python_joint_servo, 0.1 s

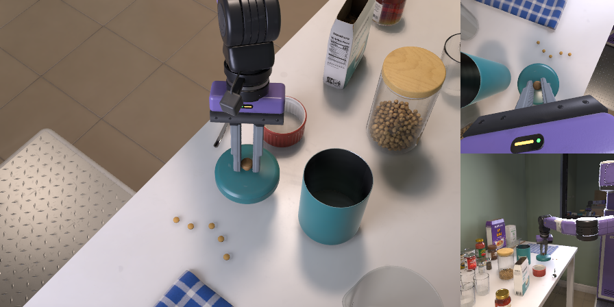R joints 39 86 90 89 89 74 18, 337 -600 92, -24 -16 -96, -57 82 1, 19. Torso joints 306. Camera -52 -920 891, 40 37 -84, 63 -78 -4
arm.servo_j([0.682, 1.496, 1.575, 1.562, 1.553, 1.287, 0.307])
arm.gripper.move(0.019)
torso.move(0.306)

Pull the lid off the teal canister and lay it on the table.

arm.servo_j([0.683, 1.456, 1.608, 1.547, 1.584, 1.253, 0.357])
arm.gripper.move(0.000)
